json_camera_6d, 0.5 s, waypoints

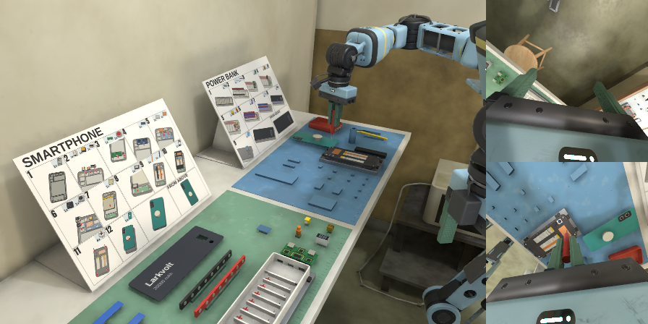R 292 -131 1247, 0 89 47, -61 -37 70, 11. L 317 141 544, 1 89 46, 8 46 -88, 110. Base. Camera 1418, 0 -89 -46
{"right": {"position": [0.292, -0.131, 1.247], "rotation": [-0.795, 0.282, -0.537, -0.606, -0.371, 0.704], "gripper": 0.011}, "left": {"position": [0.317, 0.141, 0.544], "rotation": [0.997, -0.043, 0.071, 0.083, 0.460, -0.884], "gripper": 0.110}, "base": [0.000, 0.000, 0.000]}

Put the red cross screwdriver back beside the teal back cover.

{"right": {"position": [0.395, -0.199, 1.350], "rotation": [-0.514, 0.399, -0.760, -0.858, -0.233, 0.458], "gripper": 0.004}, "left": {"position": [0.318, 0.140, 0.544], "rotation": [0.997, -0.043, 0.071, 0.083, 0.460, -0.884], "gripper": 0.110}, "base": [0.000, 0.000, 0.000]}
